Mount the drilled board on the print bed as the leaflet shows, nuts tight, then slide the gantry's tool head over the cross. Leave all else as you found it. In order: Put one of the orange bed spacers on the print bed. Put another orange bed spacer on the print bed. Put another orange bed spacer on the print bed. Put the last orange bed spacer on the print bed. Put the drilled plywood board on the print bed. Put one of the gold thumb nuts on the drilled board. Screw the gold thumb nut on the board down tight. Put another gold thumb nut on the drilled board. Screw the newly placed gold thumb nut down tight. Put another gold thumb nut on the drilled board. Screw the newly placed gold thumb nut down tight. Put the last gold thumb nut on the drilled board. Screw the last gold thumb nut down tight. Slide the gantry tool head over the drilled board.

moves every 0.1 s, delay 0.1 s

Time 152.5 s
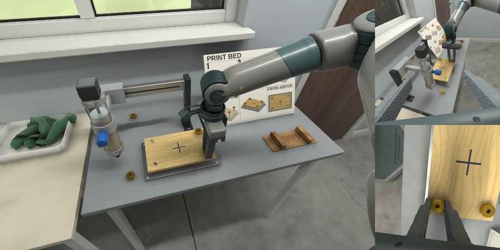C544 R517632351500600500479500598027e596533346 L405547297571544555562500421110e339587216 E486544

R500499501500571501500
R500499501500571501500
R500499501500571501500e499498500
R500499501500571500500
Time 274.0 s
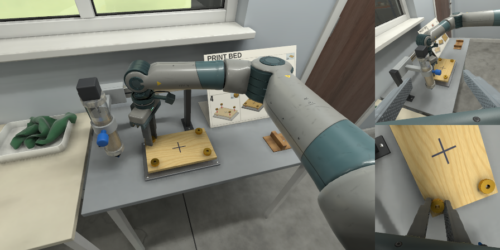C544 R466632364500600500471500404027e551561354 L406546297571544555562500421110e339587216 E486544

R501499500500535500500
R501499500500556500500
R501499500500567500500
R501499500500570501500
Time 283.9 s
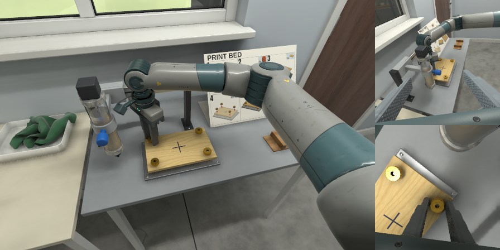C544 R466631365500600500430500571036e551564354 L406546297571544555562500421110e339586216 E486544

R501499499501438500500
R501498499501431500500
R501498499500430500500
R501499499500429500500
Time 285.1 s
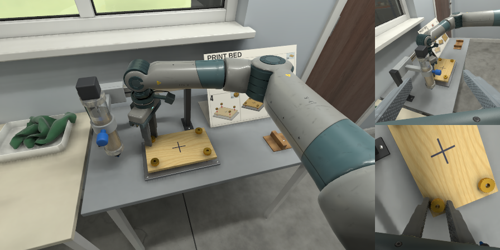C544 R466631364500600501469500405036e551560354 L406546297571544555562500421110e339586216 E486544

hold
hold
hold
R502499500500504500500
R502499500500523500500
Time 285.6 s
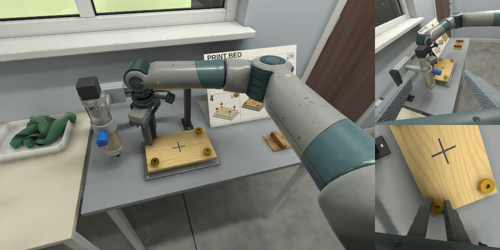C544 R466631364499600500470500404027e551561355 L406546297571544555562500421110e339586216 E486544

R502499500500545500500
R501499500500562500500
R501499500500569500500
R501499500499571501500
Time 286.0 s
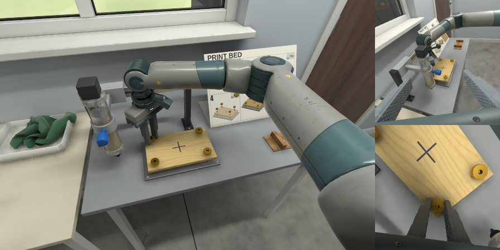C544 R466631364500600500435500424027e551561354 L406546297571544555562500421110e339586216 E486544

R501499500499571501500
R501499500499571501500
R501499500500571501500
R501499500500571501500
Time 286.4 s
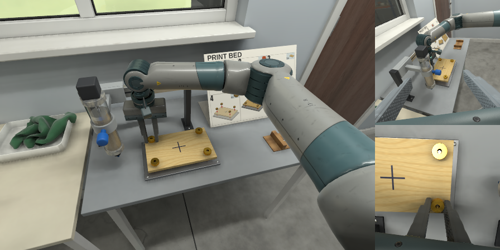C544 R466631364500600500401500487027e551563354 L406546297571544555562500421110e339586216 E486544

R501499500500567501500
R501499500500548501500
R501499500500526501500
hold
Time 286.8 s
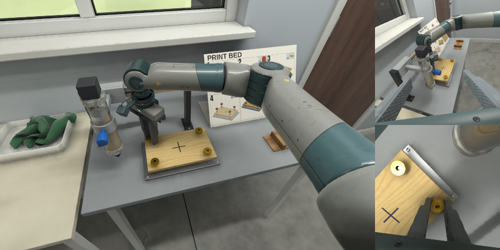C544 R466631364500600500426500567027e551564354 L406546297571544555562500421110e339586216 E486544

hold
hold
hold
R501499500500500500510
R501499500500500500509
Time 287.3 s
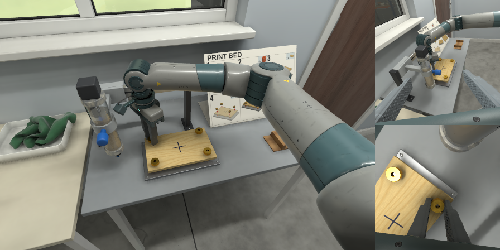C544 R466631364500600500432500573027e551565354 L406546297571544555562500421110e339586216 E486544

hold
hold
R501499499501487501500
R501499499501465501500
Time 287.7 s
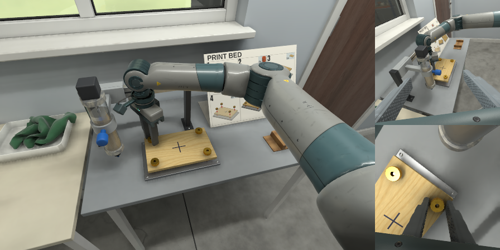C544 R466631365500600500432500573036e551565354 L406546297571544555562500421110e339586216 E486544

R501499499501444500500
R501499499500433500500
R500499499500430500500
R501499500500430500500
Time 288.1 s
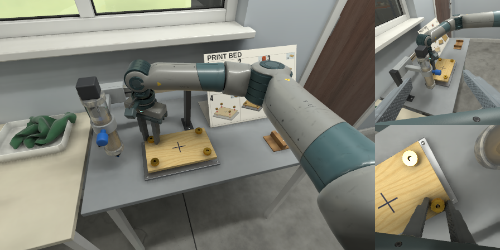C544 R466631364499600501404499529036e551563354 L406546297571544555562500421110e339586216 E486544

R501499499501429500500
R502499499501429499500
R501499499501441499500
R501499499500464500500
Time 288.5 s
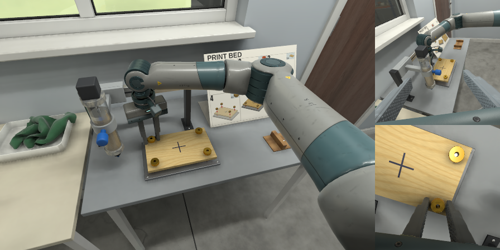C544 R466631364499600500414500449036e551562354 L406546297571544555562500421110e339586216 E486544

R501499500500484500500
R501499500
R501499500500499500464
hold
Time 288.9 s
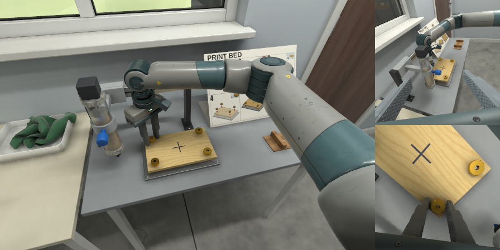C544 R466631365500600500434500424036e551561354 L406546297571544555562500421110e339586216 E486544

hold
hold
R501499500500511500500
R501499500500529500500
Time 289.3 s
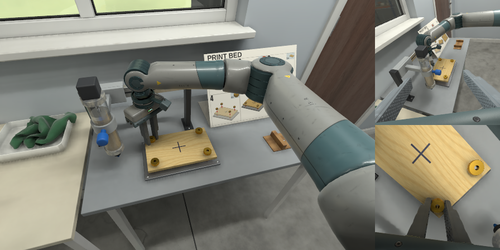C544 R466631364500600500434500425027e551561354 L406546297571544555562500421110e339586216 E486544

R501499500500545500500
R501499500500554500500
R501499500500557501500
R501499499500558501500
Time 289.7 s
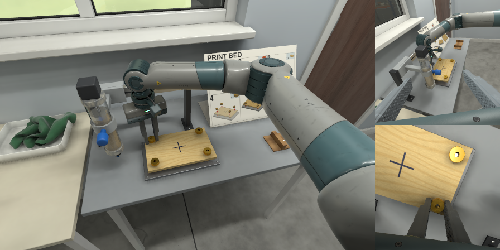C544 R466631364500600500410500457027e551562354 L406546297571544555562500421110e339586216 E486544

R502499499500558501500
R502499498499558500500
R501499499500548500500
R501499499500530500500
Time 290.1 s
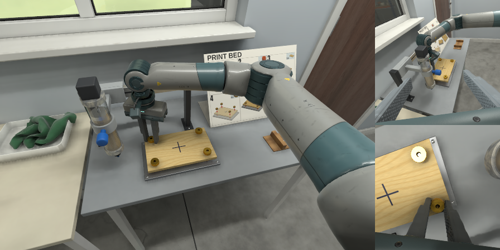C544 R466631364500600500405500531028e551563354 L406546297571544555562500421110e339586216 E486544

Re498497500
hold
R501499500
hold
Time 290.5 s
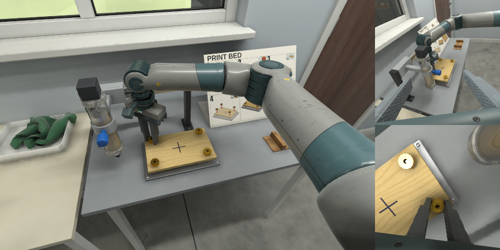C544 R466632364500600500411500546027e551563354 L406546297571544555562500421110e339587216 E486544

R501499500500503500500
R501499500500510500500
R501499500500517501500
R501499499500515501500
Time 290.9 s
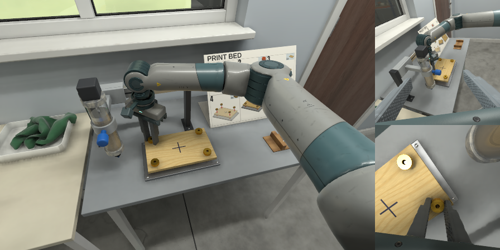C544 R466632365500600500414500551028e551563354 L406547297571544555562500421110e339587216 E486544

R501499499500509501500
hold
hold
R501499499500501500500
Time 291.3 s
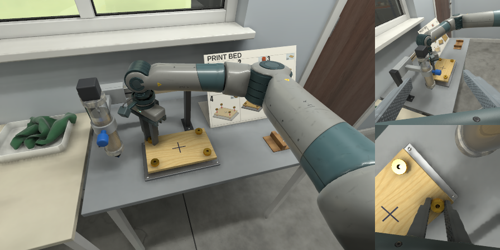C544 R466632364499600500420499560027e551564354 L406547297571544555562500421110e339587216 E486544

hold
hold
R501499500500501500514
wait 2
R501499499
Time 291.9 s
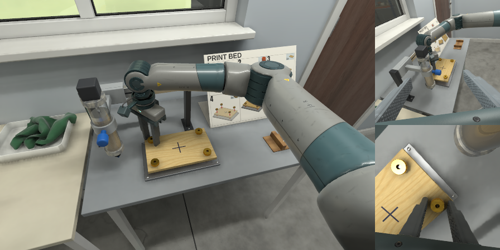C544 R466632365500600500421500561041e551564354 L406547297571544555562500421110e339587216 E486544

R501494499
R501486499
R503475497501502501500
R506466493501508503500
R510462488501514506500
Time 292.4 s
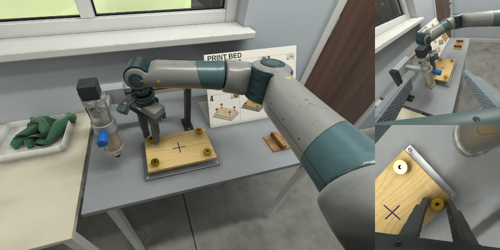C544 R466628364499600500421499561041e552562354 L406547297571544555562500421110e339587216 E486544

R514462484501519507500
R515465482501521508500
R515468481501522508500
R513469481500523508500
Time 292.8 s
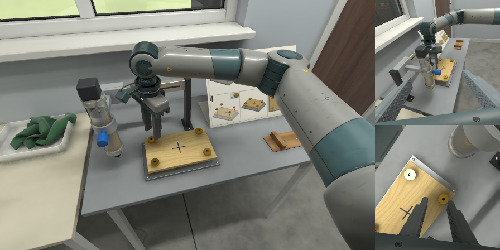C544 R470616360492600503434493575041e560557355 L406547297571544555562500421110e339587216 E486544

R511470481500523508500
R508471481499523508500
R506473481499524507500
R503473482499524507520
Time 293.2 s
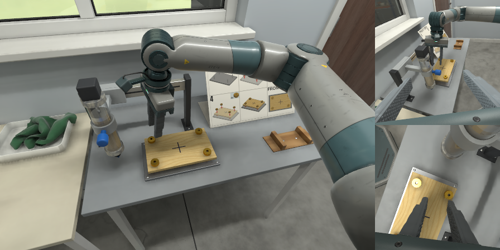C544 R473606354484598507458487590041e568553354 L405547297571544555562500421110e339587216 E486544

R501475482499524506500
R498475482498524506500
R496477482498524505500
R493477483498524505500
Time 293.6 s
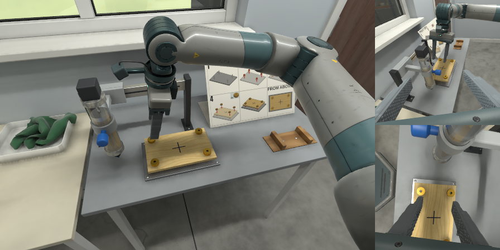C544 R474597348479597512486485598061e570549354 L405547297571544555562500421110e339587216 E486544

R491479483499524504500
R489479484499524504500
R487481483499524503500
R486482484499524503500
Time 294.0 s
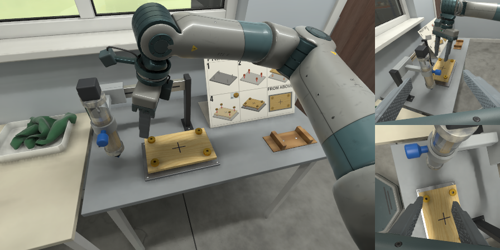C544 R470590342478596516515487598061e565544354 L405547297571544555562500421110e339587216 E486544

R485483484499524504500
R485485484499524504500
R485486485500524504500
R484488485500524504500
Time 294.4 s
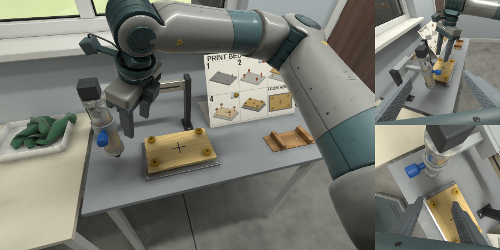C544 R466585338479596521539489591061e556538354 L405547297571544555562500421110e339587216 E486544

R483489485500524504500
R483491486501524505500
R483493486501524505500e469480492
R483495486502524505500e470469488
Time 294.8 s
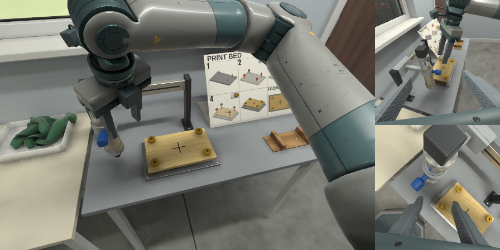C544 R460581333482595526564491576061e546533352 L406547297571544555562500421110e339587216 E486544

R482496486502524505500e470468487
R482498487502524505500
R481499488503524506500
R481504490503523506500
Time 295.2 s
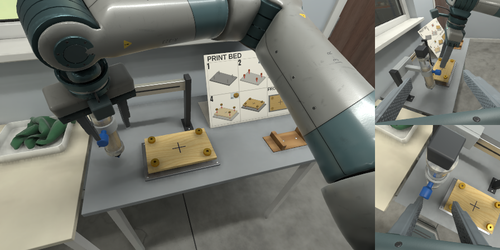C544 R453580328485593534585495552061e536523349 L406547297571544555562500421110e339587216 E486544

R482510493503522506500
R486513496502517505500
R492509498502510503500
hold
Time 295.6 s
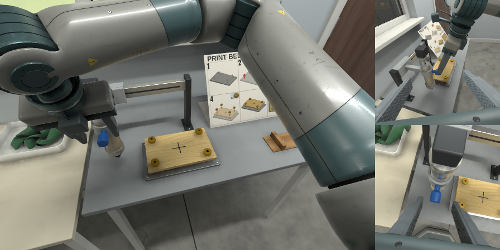C544 R447583326489591540596499528061e525522345 L406547297571544555562500421110e339587216 E486544

hold
hold
hold
R500508503
